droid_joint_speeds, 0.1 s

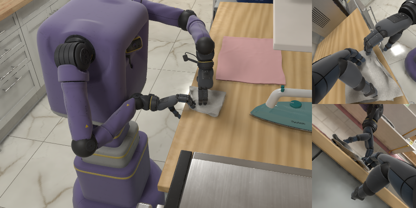R joints 17 34 -62 126 -56 -65 78, 437 -107 886, 75 7 -66, 66 7 75, 70, tips 16 -3 106, 26 83 107, 7 83 107. L joints 82 10 -81 82 76 -71 -4, 491 -39 927, -5 24 -97, -26 93 24, 75, tips 17 5 106, 26 -85 106, 7 -85 106. Torso joints 329. Camera 656 -1144 1730, -25 76 -61, 96 27 -6

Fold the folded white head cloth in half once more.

[-0.01, -0.02, -0.01, -0.04, -0.03, 0.01, 0.03, 0.16, 0.000, 0.000, 0.000, 0.000, 0.000, 0.000, 0.000, 0.000, 0.000, 0.00, 0.00, 0.00, 0.00, 0.00, 0.00, 0.00, 0.08, 0.000, 0.000, 0.000, 0.000, 0.000, 0.000, 0.000, 0.000, 0.000, 0.000]
